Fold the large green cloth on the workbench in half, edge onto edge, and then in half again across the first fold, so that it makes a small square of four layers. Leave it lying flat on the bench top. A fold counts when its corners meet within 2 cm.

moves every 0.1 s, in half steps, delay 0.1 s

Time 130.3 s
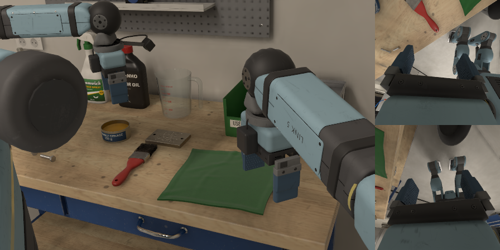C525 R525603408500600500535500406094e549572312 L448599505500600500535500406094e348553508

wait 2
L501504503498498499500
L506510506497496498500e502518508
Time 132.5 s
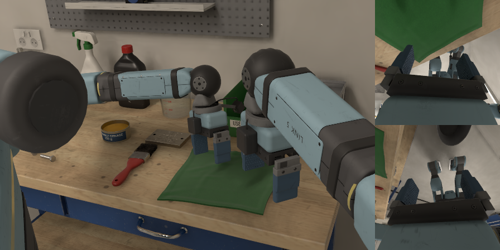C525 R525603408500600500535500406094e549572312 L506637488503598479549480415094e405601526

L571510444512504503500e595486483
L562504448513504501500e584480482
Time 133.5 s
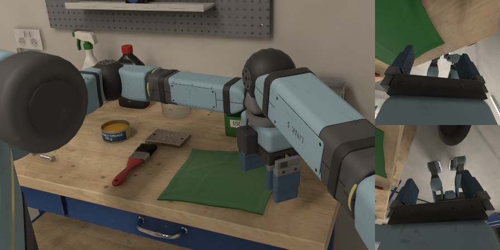C525 R526603408500600500535500406094e549572312 L530638468500600500545500411094e442593517

hold
hold
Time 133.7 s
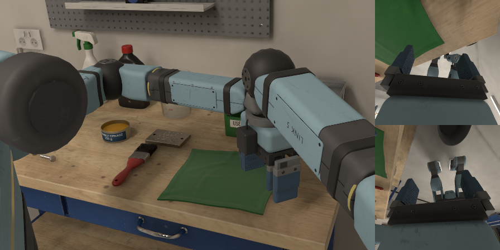C525 R525603408500600500535500406094e549572312 L530639468500600500545500411094e443593517

hold
L497522498500500500460
L493546496500502500460
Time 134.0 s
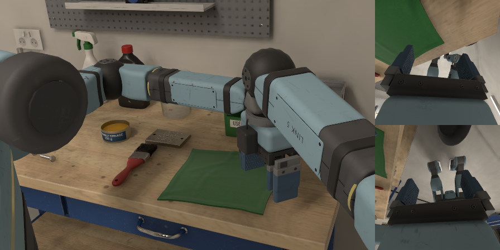C525 R525603408500600500535500406094e549572312 L530638468500600500545500411094e443592517

L491562495500502500460
L491566495500502500460
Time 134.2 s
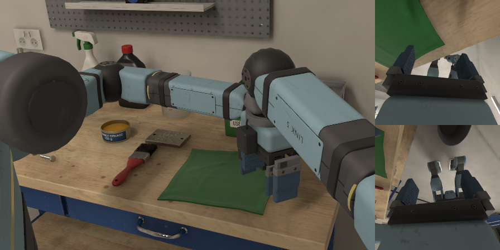C525 R525603408500600500535500406094e549572312 L529643467500600500544500410080e442595517

L493562496500502500475
L495552497
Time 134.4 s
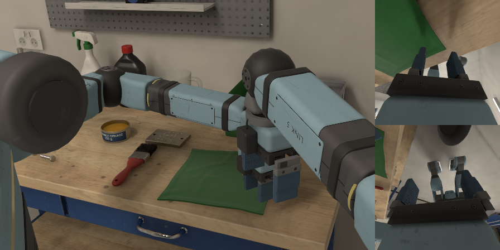C525 R525603408500600500535500406094e549572312 L528651467500600500543500410040e442598517

L497540498
L500528500
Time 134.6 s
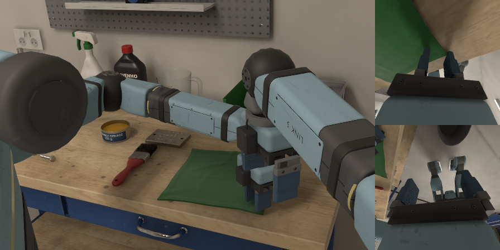C525 R525603408500600500535500406094e549572312 L528657467500600500543500410033e442601517

L500516500
hold
